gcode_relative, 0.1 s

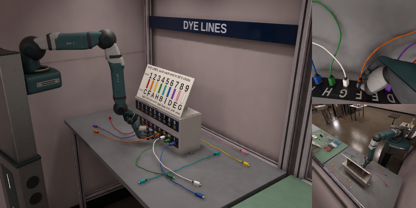R 481 -375 56, 64 -74 -22, 0 29 -96, 1, tips 16 35 124, 16 57 125, 7 45 63. Base. Camera -563 -1334 737, 70 63 -34, 67 -74 -1

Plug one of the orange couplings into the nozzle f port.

G91 G1 X1.3 Y-0.5 Z0.0 A0.0 B0.0 C0.0 S0.0
